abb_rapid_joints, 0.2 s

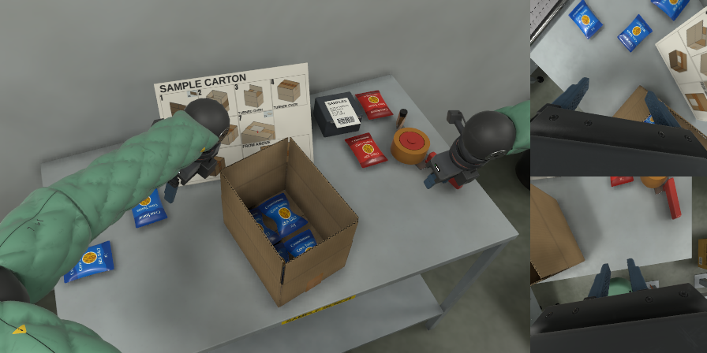R joints 90 54 -111 124 -118 69 78, 661 -218 281, 26 0 -97, 0 -100 0, 31. L joints 92 43 -110 94 -107 76 89, 864 294 285, 17 24 -96, 56 -82 -11, 100. Torso joints 870. Base. Camera 240 385 1110, 55 -25 -80, -39 -92 2
T_ROB_R: MoveAbsJ [89.6,53.8,-110.8,124.2,-118.2,69.0,77.8], vmax, fine, tool0;
T_ROB_R: g_MoveTo 30.6;
T_ROB_L: MoveAbsJ [91.5,42.9,-110.5,93.8,-107.5,75.7,89.0], vmax, fine, tool0;
T_ROB_L: g_MoveTo 99.8;
Set_torso [870.0];
Set_base [0.0,0.0,0.0];

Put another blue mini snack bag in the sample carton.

T_ROB_R: MoveAbsJ [90.5,54.0,-110.4,124.7,-117.1,69.6,77.5], vmax, fine, tool0;
T_ROB_L: MoveAbsJ [92.5,45.3,-111.6,91.0,-103.9,73.8,89.8], vmax, fine, tool0;
T_ROB_L: g_MoveTo 103.8;
Set_torso [857.9];
